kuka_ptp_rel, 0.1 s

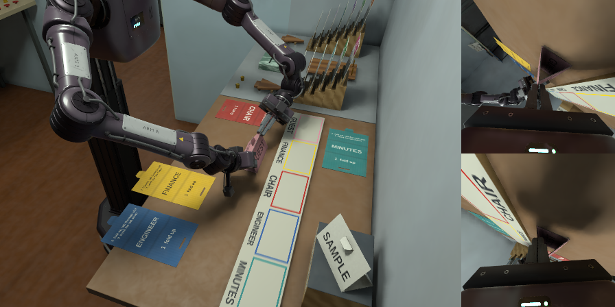R joints 57 53 -95 86 -15 17 17, 534 -123 34, 32 73 -60, -89 1 -46, 1. L joints 66 17 -95 42 -52 58 51, 530 -6 76, -27 -87 -42, 84 0 -55, 4. Torso joints 780. Base. Camera 728 -905 783, -24 71 -66, 94 33 0

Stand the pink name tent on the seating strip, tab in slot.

R: PTP_REL {A1 0.00, A2 0.11, A3 -0.02, A4 0.20, A5 -0.04, A6 -0.18, A7 0.02}
R: GRIP(0.0)
L: PTP_REL {A1 -0.04, A2 0.15, A3 0.13, A4 0.25, A5 -0.03, A6 -0.17, A7 -0.01}
L: GRIP(28.6)
